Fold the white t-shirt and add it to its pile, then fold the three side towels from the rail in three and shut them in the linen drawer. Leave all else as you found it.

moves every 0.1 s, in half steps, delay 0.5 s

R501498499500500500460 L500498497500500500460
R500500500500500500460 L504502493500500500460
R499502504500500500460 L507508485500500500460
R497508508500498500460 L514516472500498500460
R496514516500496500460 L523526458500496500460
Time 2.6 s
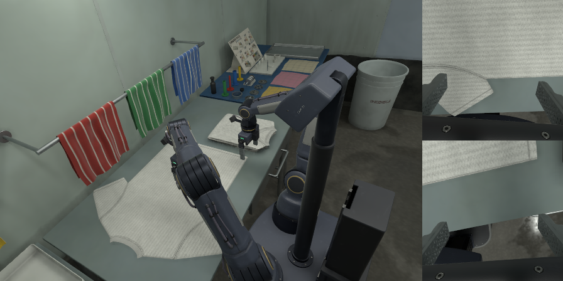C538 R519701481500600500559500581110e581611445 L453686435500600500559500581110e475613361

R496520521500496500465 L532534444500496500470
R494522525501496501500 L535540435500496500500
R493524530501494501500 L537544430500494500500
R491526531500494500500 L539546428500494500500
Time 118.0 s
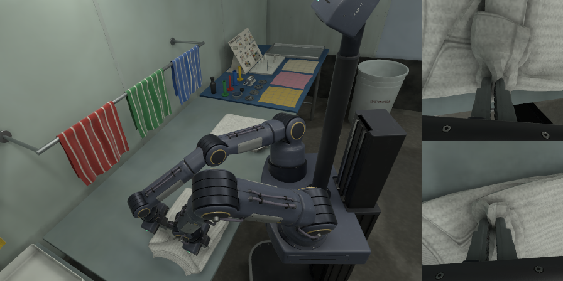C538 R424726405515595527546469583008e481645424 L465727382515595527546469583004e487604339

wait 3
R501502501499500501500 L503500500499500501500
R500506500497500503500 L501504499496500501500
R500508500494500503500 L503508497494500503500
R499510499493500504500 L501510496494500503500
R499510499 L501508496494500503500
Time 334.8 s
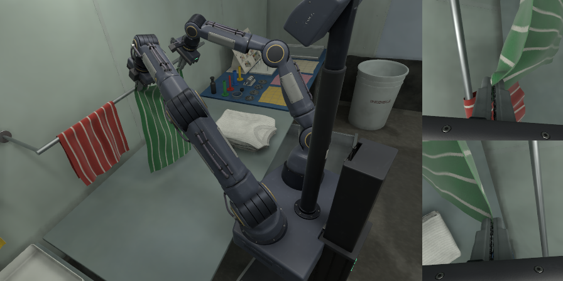C538 R448608528456581540440441554002e544585478 L410609485456581539560559446003e471586396

R490522507 L491522508
R499522501 L497522503
R506522497 L504522496
R511522492 L510522490
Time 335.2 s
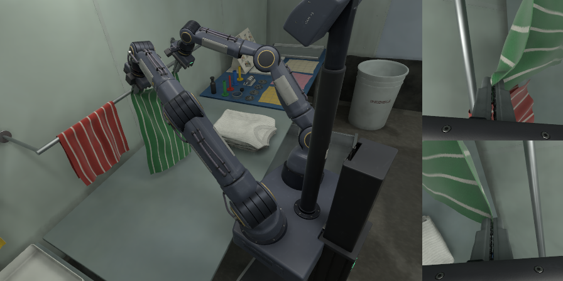C538 R441615534455579541441439553002e538590481 L402615492455579541559561447003e467590402

R517528486499500499500 L517524486499500499500
R524528479497500497500 L526528480497500497500
R530530476496500496500 L530530473496500496500
R536530471496500496500 L533532471497500494500
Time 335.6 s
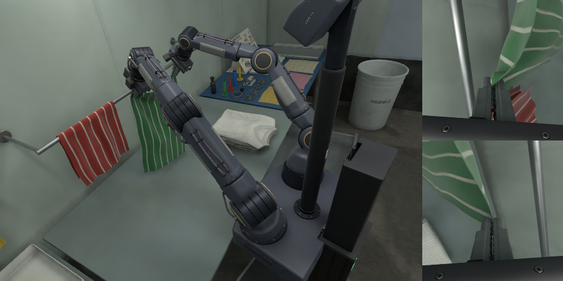C538 R439619536454579541441439552002e536592482 L400620494454579541559561447003e466592404

R538534468494500494500 L534534466496500493500
R540536464494500494500 L537536464494500494500
R540538464493500493500 L540538464494500494500
R544542462493500493500 L544544462493500493500
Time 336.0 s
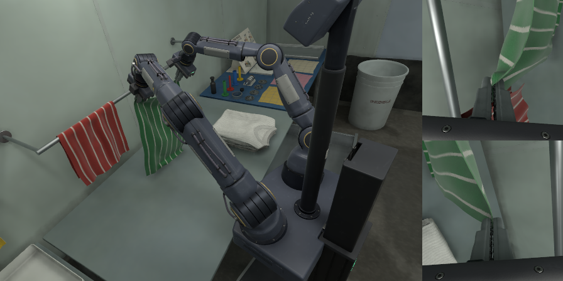C538 R442625533455580540440440553002e541589482 L404626491455580540560560446003e467589399

R548544461493500493500 L547546459492500491500
R548546458493500493500 L550546459492500491500
R548548458492500491500 L548546461493500493500
R547548459492500491500 L547546459494500491500
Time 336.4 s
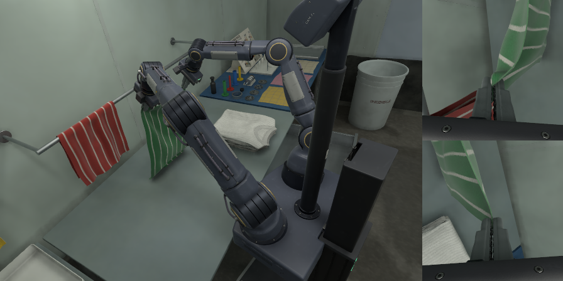C538 R449632527458582538439443555002e548584480 L410632485458583538562556445003e469585392

R547548459493500493500 L547544457493500490500
R547550457494500491500 L549544455493500493500
R549550455493500490500 L551546455493500493500
R547548457492500491500 L550548457492500491500
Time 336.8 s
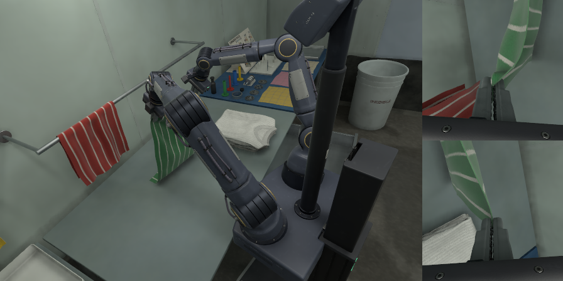C538 R458641520462586534436449557002e555581479 L419642477462586533564550442003e472582385

R546548458493500493500 L547548457492500491500
R546548458493500493500 L546550458493500493500
R547548457493500493500 L544550459493500493500
R546550458493500493500 L543550458493500493500
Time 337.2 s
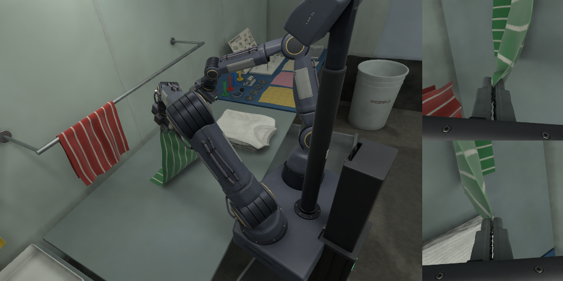C538 R467652511467589530434455560002e561579477 L428651469467590530567544440003e474580380

R543552461493500493500 L541552459493500493500
R543550461494500494500 L541550459496500493500
R544550459494500494500 L543550458496500493500
R541548459494500494500 L544548459494500494500
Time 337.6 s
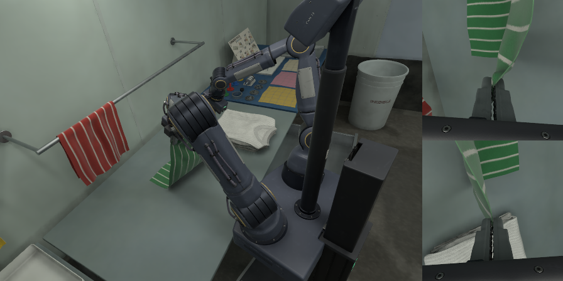C538 R478663502472593525431463562002e565578476 L439663459472593525569537438003e476578376

R541550459494500491500 L547550462493500493500
R543550461494500491500 L544548462493500493500
R543548464494500494500 L543548461494500494500
R543548464496500496500e489500491 L543548461496500496500
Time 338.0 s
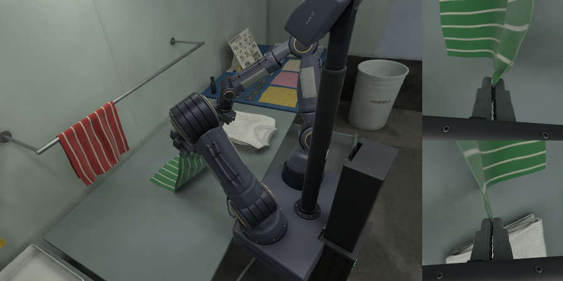C538 R486674494476595521430468564002e567577475 L448674451477595521571531437003e477578374

R539548465496500496500e482500490 L540546464496500496500
R536548465496498496500 L539546465496500496500
R537546466496498496500 L537548466496500496500
R538544468497500497500 L537546469
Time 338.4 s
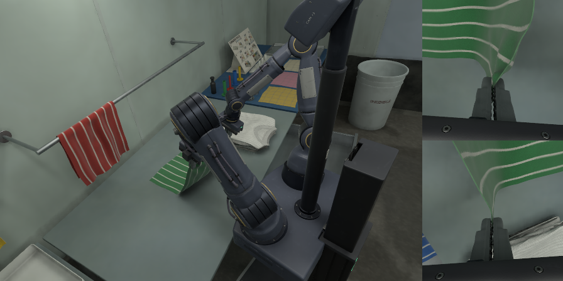C538 R495685486481597517428474565002e566577475 L456684443481597517572525436003e478578373

R536540468497500497500 L536542471497500497500
R524526479 L524526479
R510508490499500499500
hold
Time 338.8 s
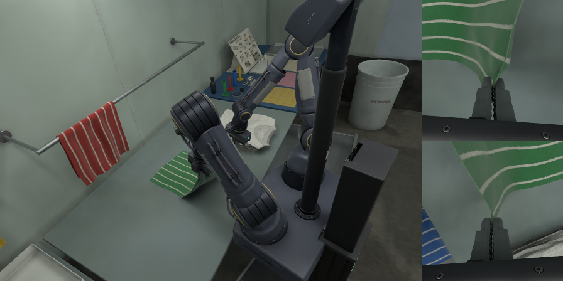C538 R502695479484598515427478565002e563577473 L465694436484598514573522435003e478578376

hold
hold
hold
R510514490499500499500 L513512490499500499500
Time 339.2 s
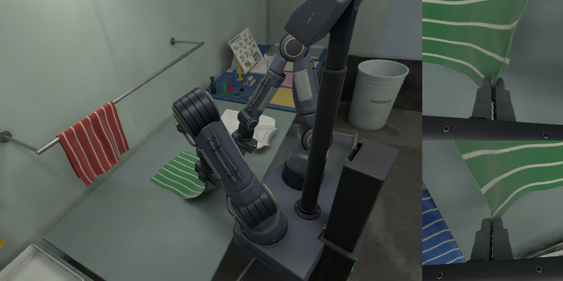C538 R508702474485598513427480565002e558578471 L470702431485598513573519435003e478578381

R521526482 L524526482499500496500
R523526480499500499500 L523526480
R516514485 L514516486
R509506492 L509508492
R506502497
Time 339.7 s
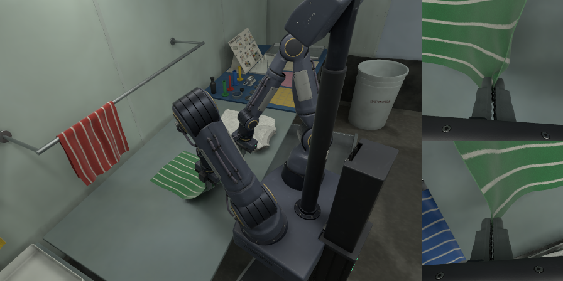C538 R508702474486598513427481565002e558578471 L470702431485598513573519435003e478578381

hold
hold
hold
R499500501499500499500 L497500503499500499500
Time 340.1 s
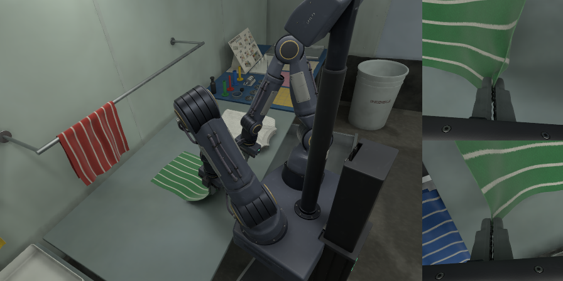C538 R512706470487598512427482566002e554578469 L474706428487598512574517435003e478579385

R491500506497500497500 L494500506497500497500
R484500513496498496500 L486500511496500496500
R476502518493498493500 L479500515494498494500
R469502525492498491500 L473502521492498491500
R462502529492498491500 L470504524492498491500
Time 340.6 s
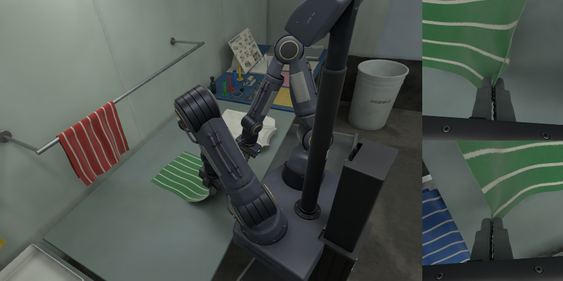C538 R512706470487598512427482566002e553578469 L474707428487598512574517435003e478579385

R463502531492498491500 L467504524492498491500
R466502528493498490500 L469502522492498491500
R466504528492498489500 L467504524492498489500
R466508528490498487500 L466508522490498487500
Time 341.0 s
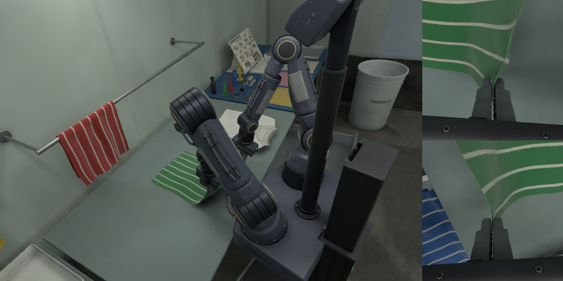C538 R509707473490599509426486565002e552580474 L471707430490599509574514435003e475581386

R466514525486498486500 L466516522487498484500
R467518524485498484500 L470520521486498483500
R469522522486498483500 L471522522486498483500
R470522521486498483500 L473522521486498483500
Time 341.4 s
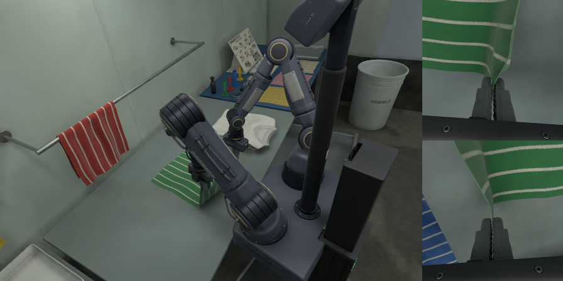C538 R501708479497600503424496565002e549585482 L464708435496600503576504435003e467585388

R469524522485500481500 L472522520483498483500
R469524525485500481500 L470522521485498481500
R471524525485498481500 L473524521485498481500
R473524524485498481500 L474526520485500481500
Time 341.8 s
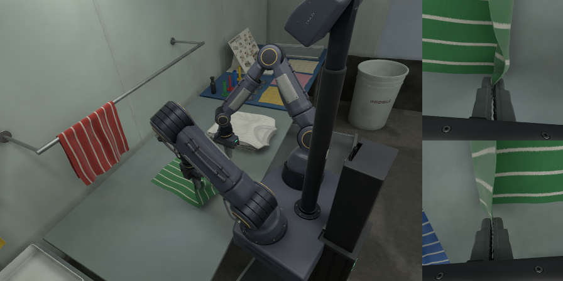C538 R494710485507600494423510564002e542594490 L457711440508600494577490436003e458593392

R473526521486498483500 L476528521486500483500
R473530518486498483500 L476530521486498483500
R474532520486498480500 L477532520485498481500
R474532520486498480500 L477532517485498481500
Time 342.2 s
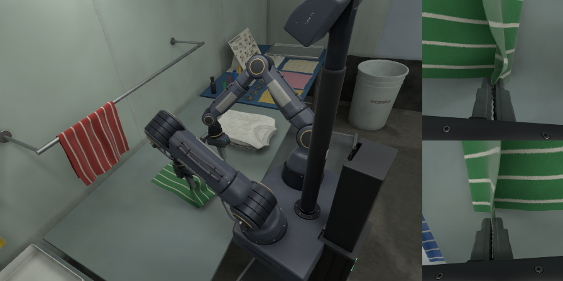C538 R487715490520596483425526561002e533605496 L451715445520597484575474439003e451603399

R474530520485500481500 L477530517485498481500
R476530518485500481500 L476530515485500481500
R480528517486500483500 L479528515485500481500
R484524513489500486500 L483524511487500484500
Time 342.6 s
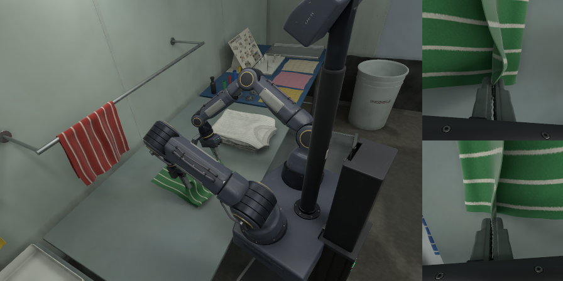C538 R481721495533591473429542556002e523620500 L445721449533591474571458443003e445617407

R490516507492500489500 L489516506492500489500
R496510501494500491500 L491510503494500494500
R500504500 L496504501497500497500
hold
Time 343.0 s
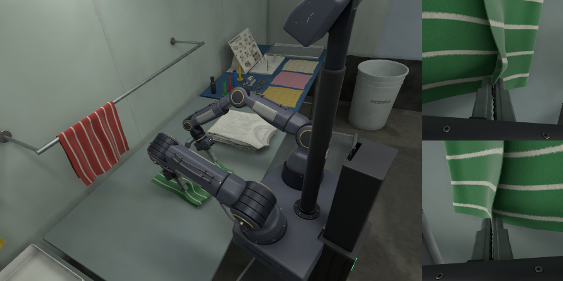C538 R476727498544583465435556551002e514640499 L441727453544583466566444449003e442635416

hold
hold
hold
hold
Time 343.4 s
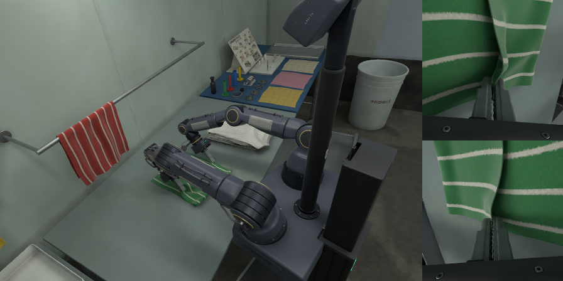C538 R472731501552575459441566546002e508659494 L437732455552575459559434454003e443649421

hold
R506498497
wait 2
R503498497
R503498497500500500514 L503498497500500500514
R503498497500500500512 L503498497500500500511
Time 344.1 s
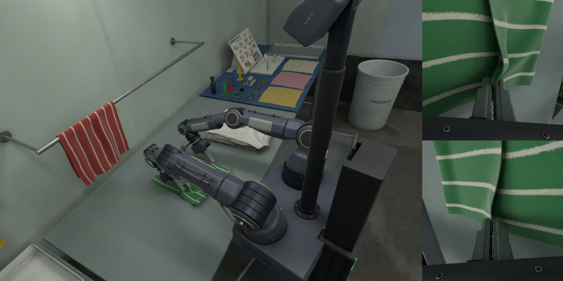C538 R472732501552574459442567546002e508660494 L437732455553574459559433454003e443650422

hold
hold
hold
hold
hold
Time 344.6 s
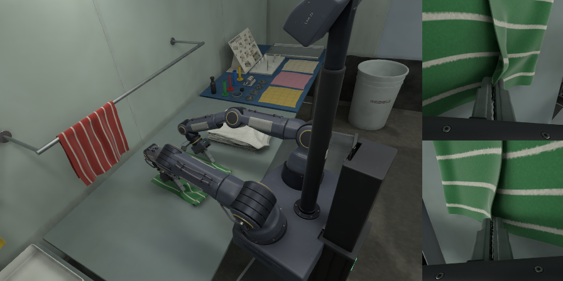C538 R472732501552574459442567546002e508659494 L437732455553574459559433454003e443650422

hold
R500498500501500501500 L500498503501500501500
R497496503504498504500 L497496506504500504500
R493496507506498509500 L493494510507500510500
R489494508510500513500 L487492513510500513500
R483492514514500517500 L483492517514500517500
R480488517517500520500 L480490517517500520500
